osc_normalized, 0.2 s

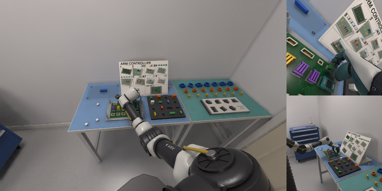R 630 -382 41, -1 -17 -99, 86 -50 8, 10, tips 15 33 124, 25 58 125, 5 58 125, -10 43 56, -22 42 51. Base. Head -36 40. Camera 87 -53 687, 58 -45 -68, -59 -81 3

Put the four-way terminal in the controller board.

[-0.003, 0.003, -0.031, 0.000, 0.000, 0.000, 1.00, 0.000, 0.000, 0.000, 0.000, 0.000, 0.000, 0.000, 0.000, 0.000, 0.000, 0.000, 0.000, 0.000, 0.000, 0.000, 0.000, 0.000, 0.000, 0.000, 0.000]
